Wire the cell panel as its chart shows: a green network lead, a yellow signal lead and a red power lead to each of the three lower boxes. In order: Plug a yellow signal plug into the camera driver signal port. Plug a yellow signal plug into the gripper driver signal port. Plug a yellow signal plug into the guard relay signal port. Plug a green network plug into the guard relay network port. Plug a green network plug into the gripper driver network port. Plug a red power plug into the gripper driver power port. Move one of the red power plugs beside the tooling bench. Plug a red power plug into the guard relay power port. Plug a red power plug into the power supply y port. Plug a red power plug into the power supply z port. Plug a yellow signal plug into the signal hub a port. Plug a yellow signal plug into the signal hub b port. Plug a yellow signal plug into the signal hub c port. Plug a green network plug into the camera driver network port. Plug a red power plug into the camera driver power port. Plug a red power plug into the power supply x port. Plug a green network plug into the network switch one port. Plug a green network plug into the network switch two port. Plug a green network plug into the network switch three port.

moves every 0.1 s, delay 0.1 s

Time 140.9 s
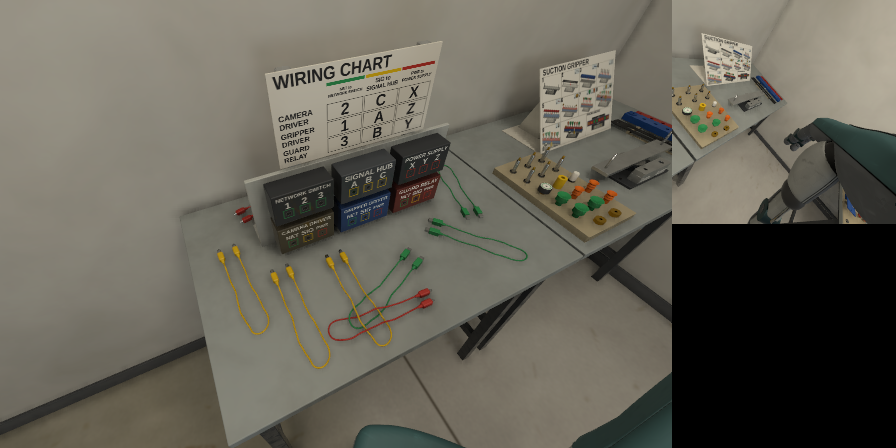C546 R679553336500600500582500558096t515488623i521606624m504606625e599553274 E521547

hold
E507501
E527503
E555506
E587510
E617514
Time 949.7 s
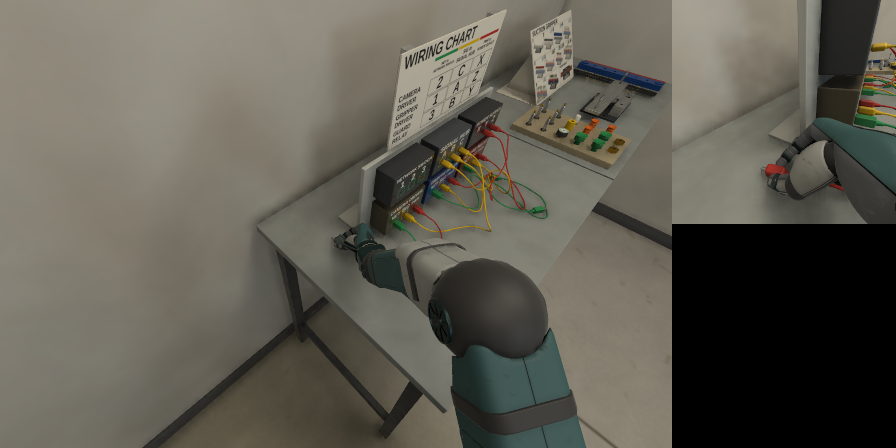C548 R507672384439570536552501586004t515533624i516559625m507544568e538570283 E553549

hold
Rm500500497
R500499500t506536481m500501498
R500496498
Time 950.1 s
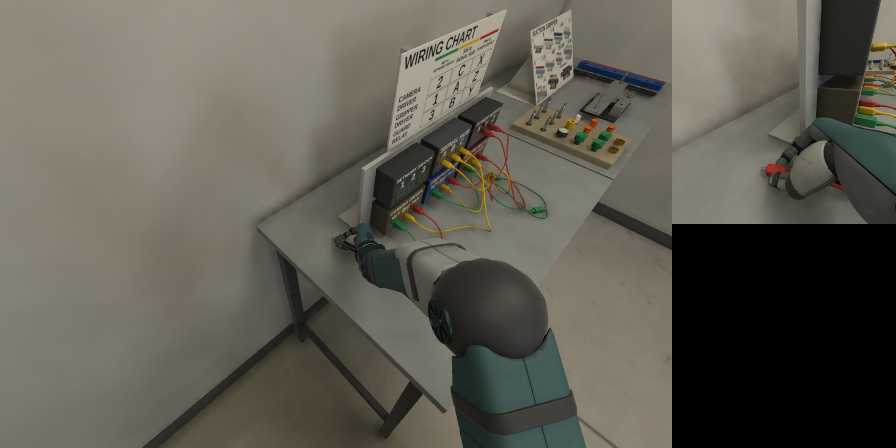C548 R507672384439570536552501586002t515535624i516558625m507544565e538570283 E553549

R500491495
R501484493
R502478492
R506474490
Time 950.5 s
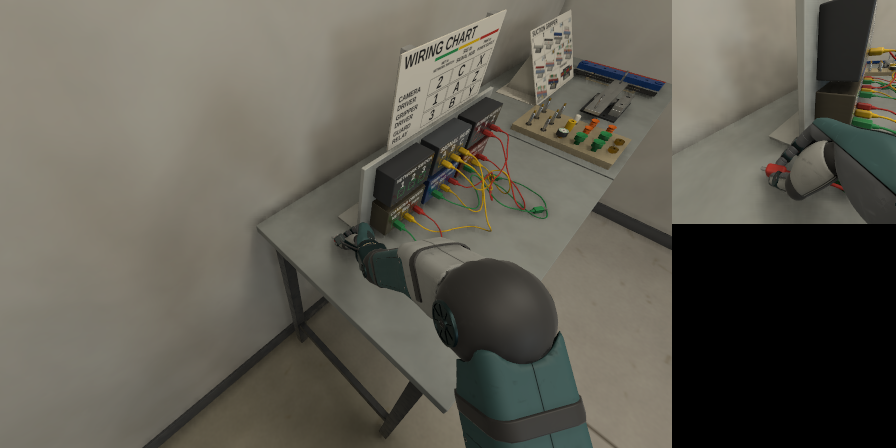C548 R507668382439570536551501586002t515535624i516559625m507545563e539567281 E553549

R509471489499501499500
R510469489
R509469490499501500500
R509469491498501500500
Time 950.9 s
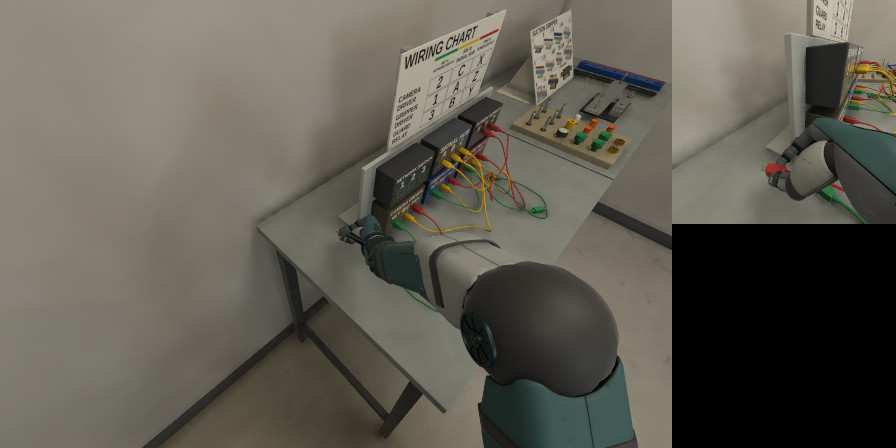C548 R510657378440571536552501585002t515535624i516559625m507545563e541558273 E553549

R511469491498502500500
R512470490498502500500
R513471489
R514472490499502499500
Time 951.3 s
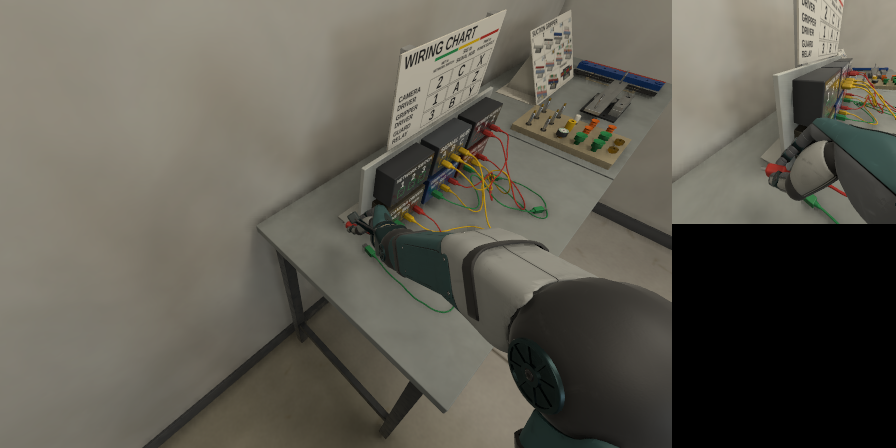C548 R515644374440572536555503584002t515535624i516559625m507545563e544550264 E553549

R517472491499502500500
R520473493499503500500
R521474495499504500500
R520478497499504500500
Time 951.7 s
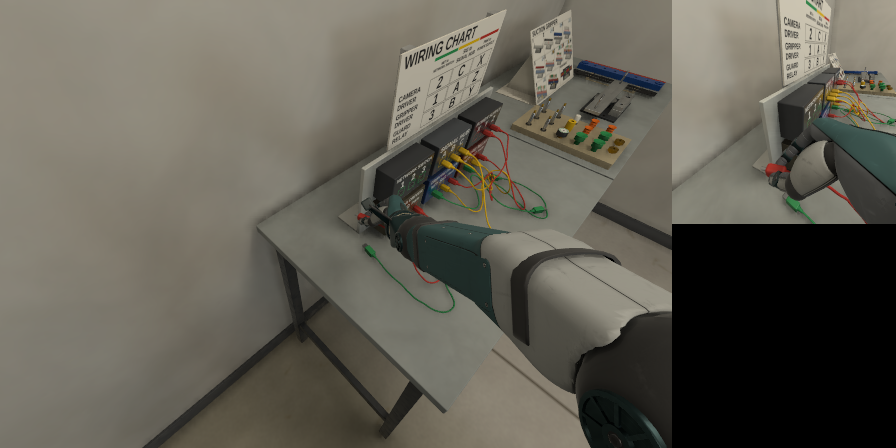C548 R522632370442572538558503582002t515535624i516559625m507545563e548544255 E553549

R519482497499503500500
R515486497499502499500
R512490498500502500500
R507495499500501500500
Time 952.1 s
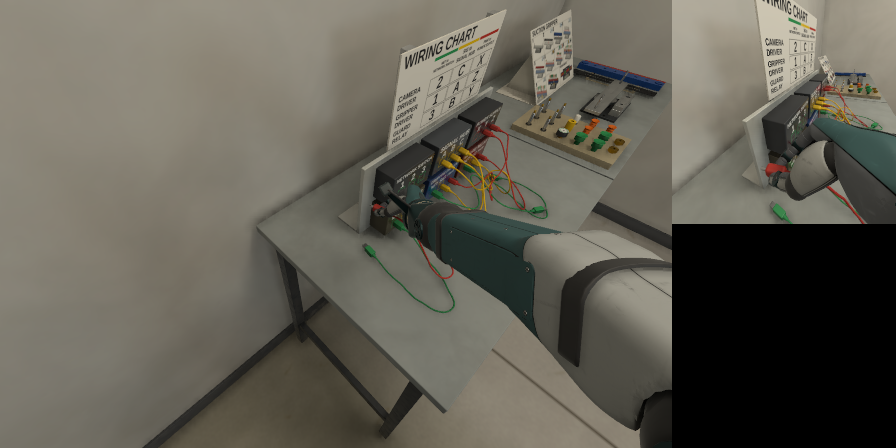C548 R529624369444573539561504579002t515535624i516559625m507545563e550541249 E553549

hold
R500499500
hold
hold
